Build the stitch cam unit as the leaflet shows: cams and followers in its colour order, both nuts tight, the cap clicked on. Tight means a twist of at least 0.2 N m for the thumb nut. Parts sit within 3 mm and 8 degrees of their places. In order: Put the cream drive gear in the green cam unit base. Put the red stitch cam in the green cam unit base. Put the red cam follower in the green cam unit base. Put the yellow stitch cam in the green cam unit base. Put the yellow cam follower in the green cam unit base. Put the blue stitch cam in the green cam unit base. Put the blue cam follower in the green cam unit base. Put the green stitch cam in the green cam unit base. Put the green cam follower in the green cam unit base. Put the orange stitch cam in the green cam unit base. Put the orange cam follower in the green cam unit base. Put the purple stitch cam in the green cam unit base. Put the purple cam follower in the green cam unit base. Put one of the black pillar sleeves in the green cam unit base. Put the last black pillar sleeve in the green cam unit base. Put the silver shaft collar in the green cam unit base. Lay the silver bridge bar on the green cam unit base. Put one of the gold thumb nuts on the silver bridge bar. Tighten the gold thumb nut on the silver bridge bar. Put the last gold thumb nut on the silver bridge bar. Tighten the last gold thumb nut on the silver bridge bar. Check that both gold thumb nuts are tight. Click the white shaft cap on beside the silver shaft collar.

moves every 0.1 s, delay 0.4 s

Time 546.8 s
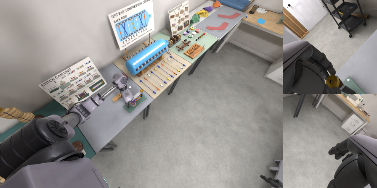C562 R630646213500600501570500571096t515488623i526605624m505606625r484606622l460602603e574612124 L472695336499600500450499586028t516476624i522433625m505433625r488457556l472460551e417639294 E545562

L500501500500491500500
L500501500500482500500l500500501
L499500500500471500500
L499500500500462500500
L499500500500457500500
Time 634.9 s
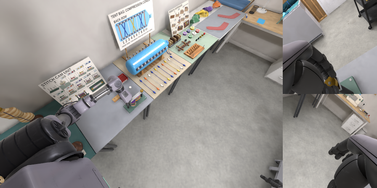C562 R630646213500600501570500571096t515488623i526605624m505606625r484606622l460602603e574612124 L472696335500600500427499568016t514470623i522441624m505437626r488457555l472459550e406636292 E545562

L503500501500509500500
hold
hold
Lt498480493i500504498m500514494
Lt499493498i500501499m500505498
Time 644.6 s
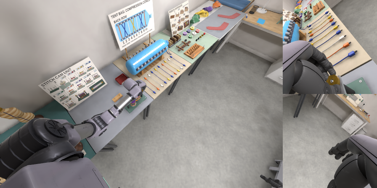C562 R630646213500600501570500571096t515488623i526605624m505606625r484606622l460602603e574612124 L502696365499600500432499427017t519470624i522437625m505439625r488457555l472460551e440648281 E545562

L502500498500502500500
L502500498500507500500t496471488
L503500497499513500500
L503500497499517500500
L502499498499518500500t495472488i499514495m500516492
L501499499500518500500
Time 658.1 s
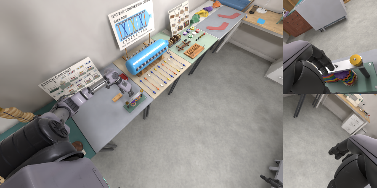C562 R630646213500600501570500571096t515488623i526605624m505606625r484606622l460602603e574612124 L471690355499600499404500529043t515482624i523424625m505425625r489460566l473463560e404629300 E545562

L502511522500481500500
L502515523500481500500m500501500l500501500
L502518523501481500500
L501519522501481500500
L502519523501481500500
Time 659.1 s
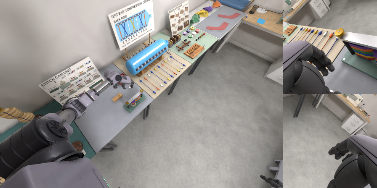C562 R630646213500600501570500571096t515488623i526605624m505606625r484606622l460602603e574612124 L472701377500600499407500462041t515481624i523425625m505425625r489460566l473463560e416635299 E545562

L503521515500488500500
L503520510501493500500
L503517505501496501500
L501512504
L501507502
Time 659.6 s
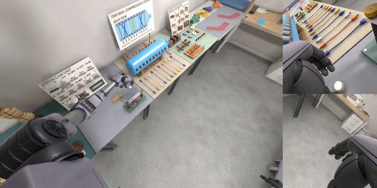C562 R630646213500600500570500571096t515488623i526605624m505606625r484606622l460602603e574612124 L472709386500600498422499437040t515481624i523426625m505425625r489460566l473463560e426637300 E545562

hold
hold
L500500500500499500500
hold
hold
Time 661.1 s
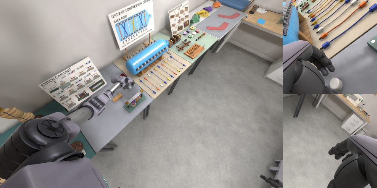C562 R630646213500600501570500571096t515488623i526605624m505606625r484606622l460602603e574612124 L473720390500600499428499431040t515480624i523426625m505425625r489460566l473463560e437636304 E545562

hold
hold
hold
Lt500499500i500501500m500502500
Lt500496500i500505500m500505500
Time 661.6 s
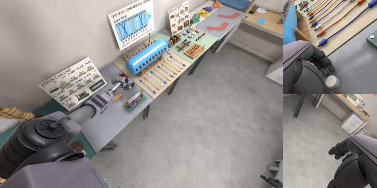C562 R630646213500600501570500571096t515488623i526605624m505606625r484606622l460602603e574612124 L473724390500600499428499431040t515480624i523426625m505425625r489460566l473463560e441635306 E545562

Lm500505500
Lt500496500i500505500m500505500
Lt500496500i500505500m500505500
Li500505500m500505500
Lt500496500i500505500m500505500
Lt500496500i500505500m500505500
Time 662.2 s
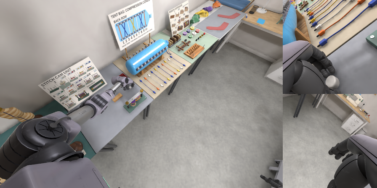C562 R630646213500600501570500571096t515488623i526605624m505606625r484606622l460602603e574612124 L473724390500600499428499431032t515477624i522431625m505430625r489460566l473463560e441635306 E545562

Lt500496500i500505500m500505500
Lt500501500i500505500m500506500
Lt500496499i500502499m500502499
Lt501488497i500504498m500504497r500499498l500499498
Lt502479494i500506497m500506496r500500497l500500497
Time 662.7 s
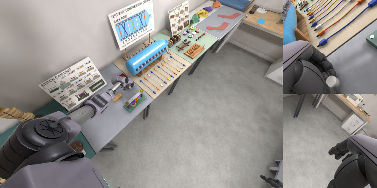C562 R630646213500600501570500571096t515488623i526605624m505606625r484606622l460602603e574612124 L473724390500600499428499431019t515472624i522438626m505438626r489460566l473463560e441635306 E545562

Lt502479493i499508497m500508496r500500497
Lt502481494i499509497m500510496r500500497l500500498
Li499510497r500500497l500500498
Lr500500497l500500498
Lr500500497l500500498
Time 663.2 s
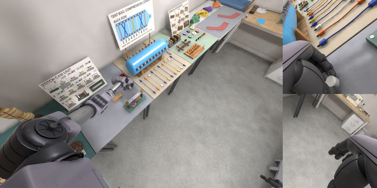C562 R630646213500600501570500571096t515488623i526605624m505606625r484606622l460602603e574612124 L473724390500600499428499431016t515470624i522439625m505439625r489460564l473462557e441635306 E545562

hold
Lr500499498l500499498
hold
hold
L500497500r500499498l500499498
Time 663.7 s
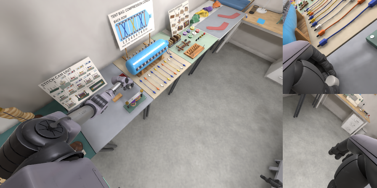C562 R630646213500600501570500571096t515488623i526605624m505606625r484606622l460602603e574612124 L473724390500600499428499431015t515470624i522440625m505439625r489460559l473462554e441635306 E545562

L500494500500501500500
L500489499
L500485498500501500500
L500483496500502500500
L500482494500504500500
L501482491500506500500
L501482488500507500500
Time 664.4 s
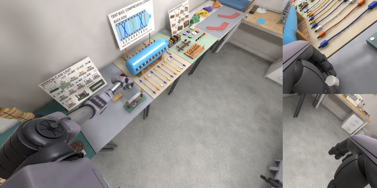C562 R630645213500600501570500571096t515488623i526605624m505606625r484606622l460602603e574612124 L474721390500600499427499432015t515470624i522440625m505439625r488458556l472461551e439636305 E545562

L501482486500509499500
L501481485499510499500
L501479484499510500500
L502478482500511500500
L502477480500512500500
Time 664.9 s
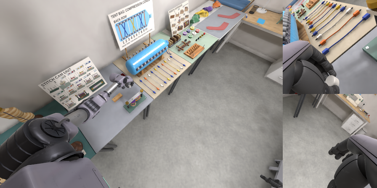C562 R630646213500600501570500571096t515488623i526605624m505606625r484606622l460602603e574612124 L474711385499600500421499438015t515470624i522440625m505439625r488458556l472461551e426638299 E545562

L503476479499513500500
L504476477499513499500
L505478473499514499500
L507483467499515500500
L509489464499515500500
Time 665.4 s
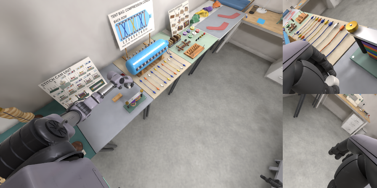C562 R630646213500600501570500571096t515488623i526605624m505606625r484606622l460602603e574612124 L475701377499600500412499453015t515470624i522440625m505439625r488458556l472461551e417637297 E545562

L511491462499515500500
L510491461499515500500
L510494466500514499500
L509500470499512499500
L506505480499508500500
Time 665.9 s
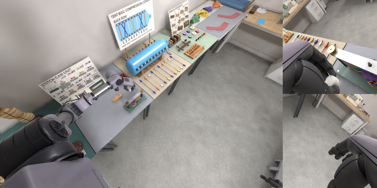C562 R630646213500600501570500571096t515488623i526605624m505606625r484606622l460602603e574612124 L478691360499600500402499479015t515470624i522440625m505439625r488458556l472461551e406635293 E545562

L504507489499504500500
L501507496
L501506499
hold
hold
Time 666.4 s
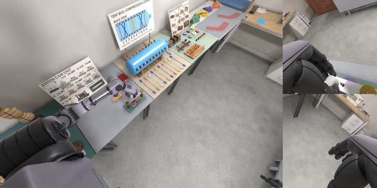C562 R630645213500600501570500571096t515488623i526605624m505606625r484606622l460602603e574612124 L483690346499600500400499498015t515470624i522440625m505439625r488458556l472461551e405637288 E545562

L500500500
hold
hold
L500501500501501500500
L499501499
L499502499501500500500
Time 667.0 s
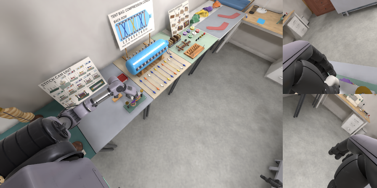C562 R630646213500600501570500571096t515488623i526605624m505606625r484606622l460602603e574612124 L483692345499600499400499499015t515470624i522440625m505439625r488458556l472461551e406638287 E545562

hold
L499501500501500500500
L499501500
hold
hold
hold
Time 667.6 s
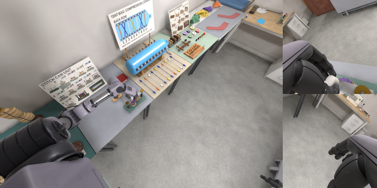C562 R630646213500600501570500571096t515488623i526605624m505606625r484606622l460602603e574612124 L483693345499600500400499499015t515470624i522440625m505439625r488458556l472461551e406638286 E545562

L500500500501500499500
L500501500
hold
L500501500
L500501500
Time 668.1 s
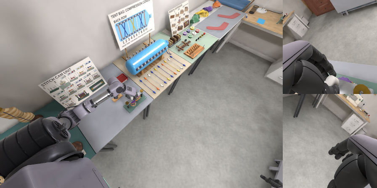C562 R630645213500600501570500571096t515488623i526605624m505606625r484606622l460602603e574612124 L482693345500600501400500499015t515470624i522440625m505439625r488458556l472461551e405638286 E545562

L500502500
L500502500
L500502500
hold
hold
Lt501482495r500499500l500499500
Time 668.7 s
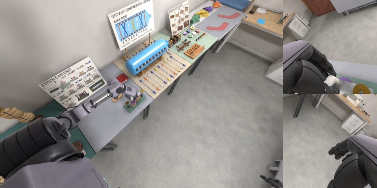C562 R630646213500600501570500571096t515488623i526605624m505606625r484606622l460602603e574612124 L482694345500600502400500499015t515470624i522440625m505439625r488458556l472461551e405638286 E545562

hold
Lt501479493i499511496m500511495
L500501500t503473490i499514495m500514494
L500502500t503472489
L500503500i499515494m500514493
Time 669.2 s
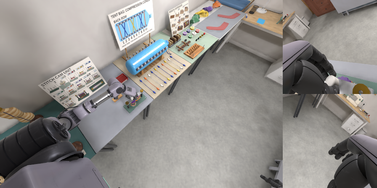C562 R630646213500600501570500571096t515488623i526605624m505606625r484606622l460602603e574612124 L482694345500600502400500499015t515470624i522440625m505439625r488458556l472460551e406638285 E545562

Lt504472489
L500502500
L500502500
L501503500
hold
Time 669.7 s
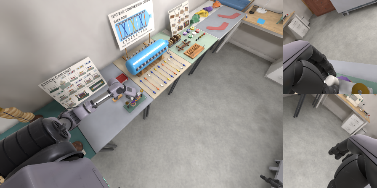C562 R630646213500600501570500571096t515488623i526605624m505606625r484606622l460602603e574612124 L482695345500600502400500499014t513469624i522440625m505439625r488457556l472460551e406639285 E545562

L500502500
hold
hold
L500503500
L500504500t505472488i499514495
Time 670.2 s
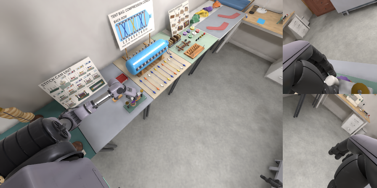C562 R630646213500600501570500571096t515488623i526605624m505606625r484606622l460602603e574612124 L483696345500600502400500499014t514469624i522441625m505440625r488457556l472460551e407639285 E545562

hold
L500505499
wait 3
L500505500
hold
L500506500
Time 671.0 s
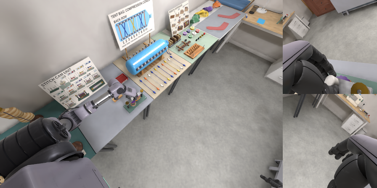C562 R630646213500600501570500571096t515488623i526605624m505606625r484606622l460602603e574612124 L483696345500600502400500500014t515469623i522441625m505440624r488457556l472460551e407639285 E545562

L499507500m500512495
Lt503470488i499515494m500514494
L499508499t503470489i499515495
Lt503471489
hold
Lt503472489m500514494
Lt503471489m500515494
Lt503470488i499516493m500515493
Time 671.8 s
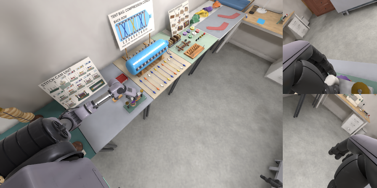C562 R630646213500600501570500571096t515488623i526605624m505606625r484606622l460602603e574612124 L483697345500600502400500500015t515469623i522440625m505440625r488457556l472460551e407639285 E545562

hold
L499508499
hold
L499509499
Li499516494
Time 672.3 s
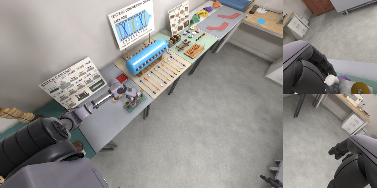C562 R630646213500600501570500571096t515488623i526605624m505606625r484606622l460602603e574612124 L483697345500600502400500500014t515469623i522440625m505440625r488457556l472460551e407640285 E545562

L499510499
hold
hold
L499508498
L499505498
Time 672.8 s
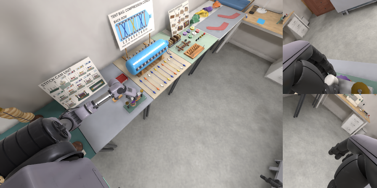C562 R630646213500600501570500571096t515488623i526605624m505606625r484606622l460602603e574612124 L483697345500600502400500500014t516469623i522440625m505440625r488457556l472460551e408640285 E545562

L500502498
L500500498t502473490i499515495m500514494
L500499499t501479493i499511496m500511495
L500498499t501481494i499508497m500508496
L500498500t500490497i500501499m500503498r500501502l500501501
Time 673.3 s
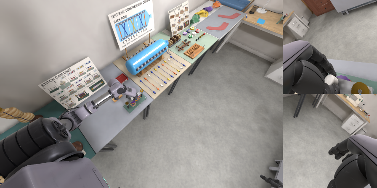C562 R630646213500600501570500571096t515488623i526605624m505606625r484606622l460602603e574612124 L483697345500600502400500500015t516469623i522440625m505440625r488457556l472460551e407640285 E545562

Lt499500500i501494500m500496500r500501505l501502505
L500499501t499508501i501490501m500492501r500504507
Lt499509501i501490501m500492501r500502507l500501505
Lt499508501i501494501r500501506l500501504
Lt499503501i500498500m500498500
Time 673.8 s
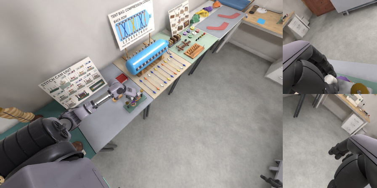C562 R630645213500600501570500571096t515488623i526605624m505606625r484606622l460602603e574612124 L483696345500600502400500499010t516466623i521442624m505440624r488458557l472461552e407639285 E545562

Ll500500502
Li500499500m500499500
hold
L500499500
L500497500
L500494500
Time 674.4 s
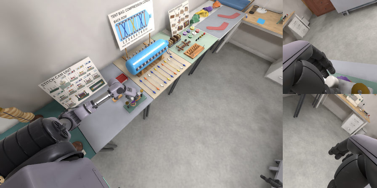C562 R630645213500600501570500571096t515488623i526605624m505606625r484606622l460602603e574612124 L483696345500600502400500499029t515475625i522431625m505431625r489460566l473462560e407639285 E545562

L500492500
L500492499
L500492499
L500492500t500498500i500502500m500502500
L500493501t501496499i500501500m500501500
L500495500t501491498i500504499m500504499r500500498l500500499
